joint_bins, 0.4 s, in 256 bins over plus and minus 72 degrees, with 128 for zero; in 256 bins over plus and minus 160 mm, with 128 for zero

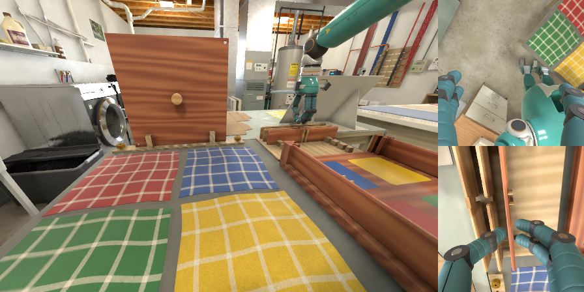R joints 99 106 -120 74 -62 64 15, 335 -678 112, 0 0 -100, -78 62 0, 12, tips 0 -15 145, 12 14 147, -12 14 146. L joints 2 147 40 82 -34 109 -61, 333 286 525, 0 0 -100, 0 -100 0, 126, tips 0 75 145, 12 -74 147, -12 -74 147. Torso joints 471. Base. Head -46 25. Camera 172 -66 254, 63 -65 -42, -72 -70 0

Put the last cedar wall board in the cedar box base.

126 126 127 125 131 127 122 26 128 128 128 128 128 128 128 128 128 128 128 128 128 128 128 128 255 128 128 128 128 128 128 128 128 128 128 128 128 128 128 128
